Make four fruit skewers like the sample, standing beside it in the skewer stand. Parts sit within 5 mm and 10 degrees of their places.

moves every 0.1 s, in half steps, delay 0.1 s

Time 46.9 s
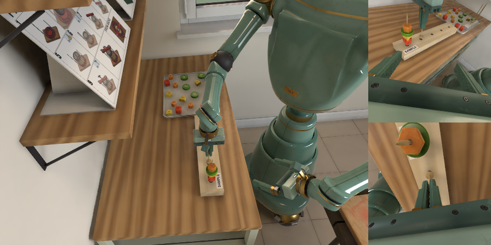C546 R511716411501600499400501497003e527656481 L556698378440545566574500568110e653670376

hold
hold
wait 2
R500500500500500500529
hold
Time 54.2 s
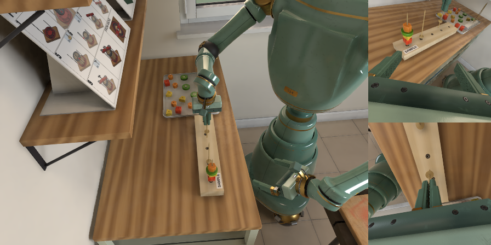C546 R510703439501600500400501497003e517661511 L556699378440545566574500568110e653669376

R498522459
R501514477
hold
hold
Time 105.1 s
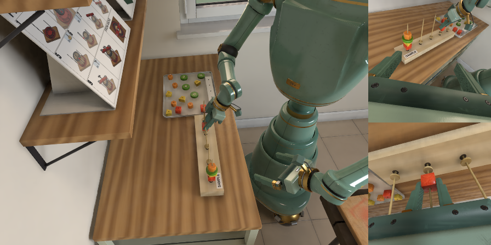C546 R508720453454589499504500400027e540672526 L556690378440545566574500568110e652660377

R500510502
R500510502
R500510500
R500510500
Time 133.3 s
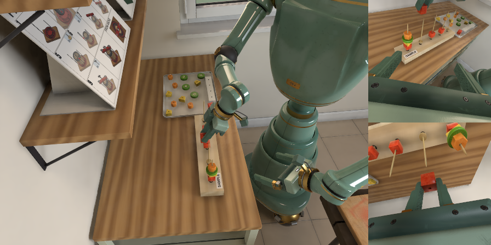C546 R505691412454589499504501400027e532652484 L556690378440545566574500568110e652660377

R512500499
R513502501
R513502501
R509504502
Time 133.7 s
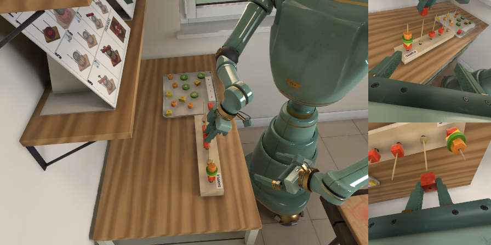C546 R508691411454589499504501400027e533653484 L556690378440545566574500568110e652660377

R506504501
R504506501
R504508501
R502510500
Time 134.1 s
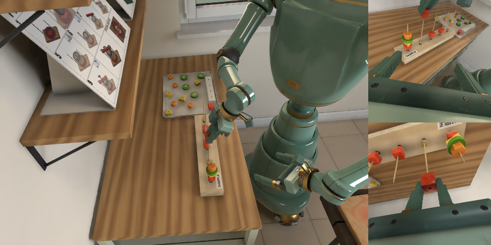C546 R510692411454589499504501400027e534654484 L556690378440545566574500568110e652660377

R500508500
R500506500
R500506502498500500497
R500508502
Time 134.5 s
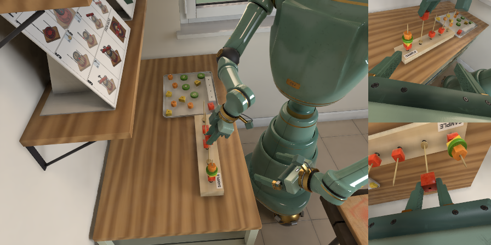C546 R510694411454589499504501400027e534654484 L556690378440545566574500568110e652660377

R502510501
R502512501500500500497
R500512500
R500510500
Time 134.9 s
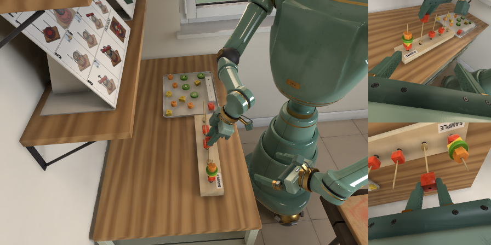C546 R510697411453588499504500400027e534655484 L556690378440545566574500568110e652660377

R500510500
R500510500
R500510500
R502508501
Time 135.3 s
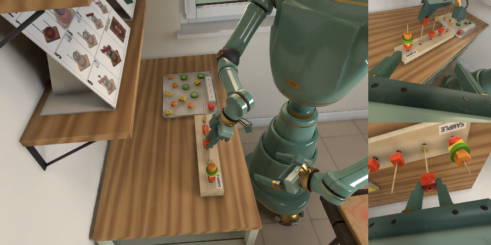C546 R510699411453588499504500400027e535655484 L556690378440545566574500568110e652660377

R502510501
R500510502
R500510502
R500510502
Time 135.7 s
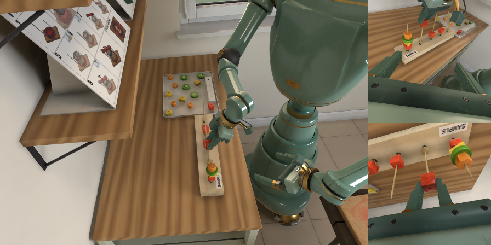C546 R510701411453588499504500400027e535655485 L556690378440545566574500568110e652660377

R500510500
R500510502
R502510501
R502510501
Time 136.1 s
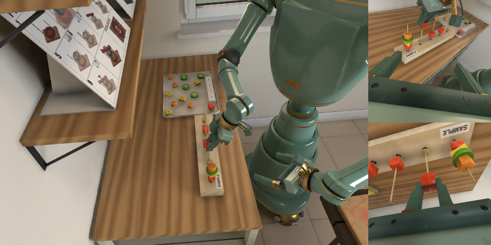C546 R510704412453588499504500400027e535656485 L556690378440545566574500568110e652660377

R502510500
R500510500
R500510500
R500510500
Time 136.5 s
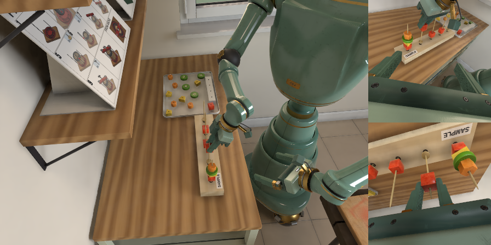C546 R510706412453588499504500400027e535656485 L556690378440545566574500568110e652660377

R500510500
R500510500
R500510500
R500510502
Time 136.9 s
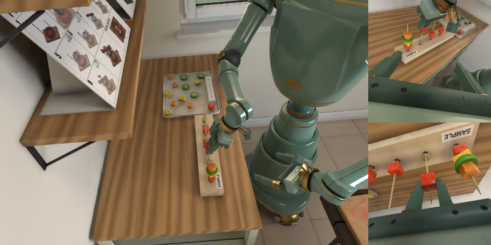C546 R510709411453588499504500400027e536656485 L556690378440545566574500568110e652660377

R500510502
R500510502
R502510500
R500510500
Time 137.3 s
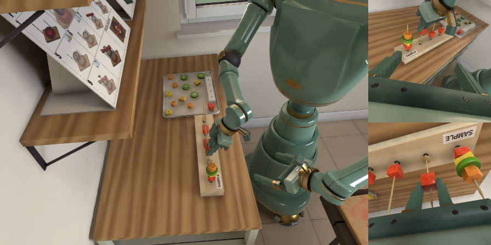C546 R510711412453588499504500400027e536656485 L556690378440545566574500568110e652660377

R500510502
R500510502
R500510500
R500510500
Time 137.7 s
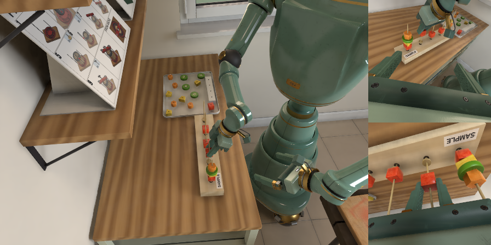C546 R510714412453588499504500400027e537657484 L556690378440545566574500568110e652660377

R502510500
R502510501
R502510501
R500510500
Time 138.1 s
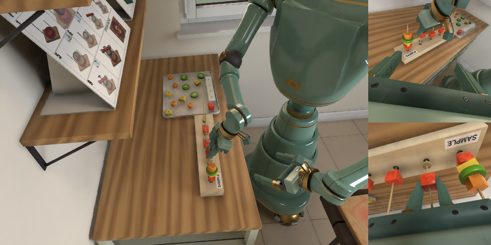C546 R510716412453588499504500400027e537657484 L556690378440545566574500568110e652660377

R500510500
R500510500
R502510500
R500510500
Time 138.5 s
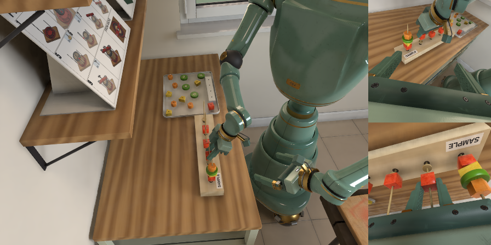C546 R510719411453588499504500400027e538657483 L556690378440545566574500568110e652660377

R500512502
R500512502
R500510500
R500510500
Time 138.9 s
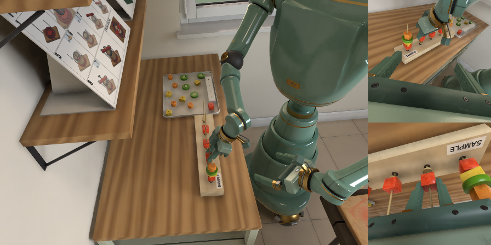C546 R510721412453588499504500400027e538657483 L556690378440545566574500568110e652660377

R500508500
R502508501
R502506501
R500506500
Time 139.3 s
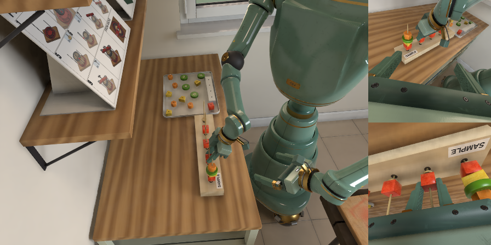C546 R510723411453588499504500400027e539657482 L556690378440545566574500568110e652660377

R500504500
R500502500
hold
R500502502
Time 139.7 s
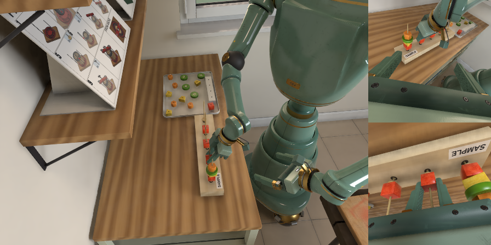C546 R510724411453588499504500400027e539657482 L556690378440545566574500568110e652660377

hold
R500500500
hold
hold
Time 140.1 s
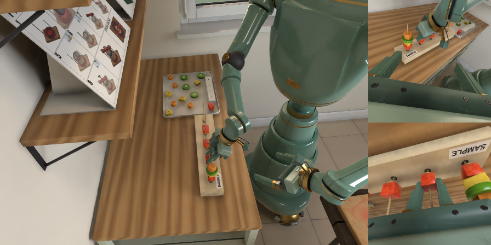C546 R510724411453588499504500400027e539657482 L556690378440545566574500568110e652660377

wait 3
R500500502500500500515
R500500502500500500513
hold
R500498500
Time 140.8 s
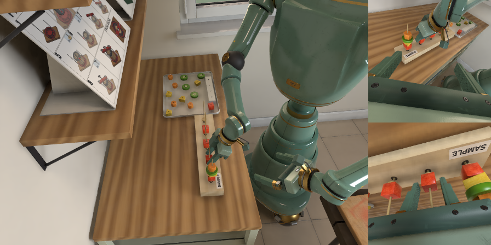C546 R510725412453588499504500400041e539657482 L556690378440545566574500568110e652660377

hold
R506484499
R512468499
R517454502
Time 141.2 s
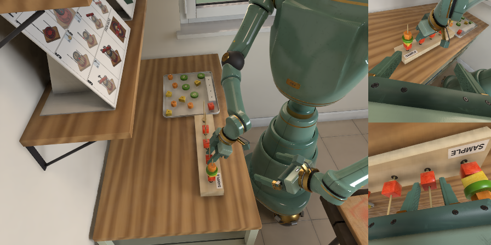C546 R511722411453588499504500400040e539657482 L556690378440545566574500568110e652660377

R517448502
R513438503
R509430502
R504426501
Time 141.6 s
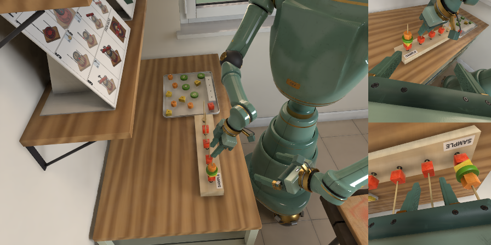C546 R514710412453588498504500400040e538658485 L556690378440545566574500568110e652660377

R504426499
R504434499
R502444500
R500464500
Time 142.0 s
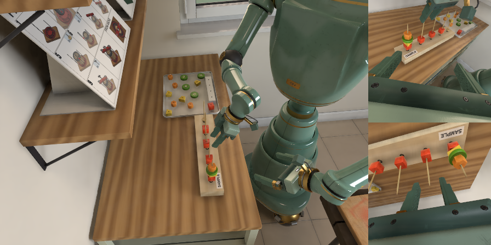C546 R514695412453588498504500400040e537657484 L556690378440545566574500568110e652660377

hold
hold
R502500518497506495503
R503500536493512489500
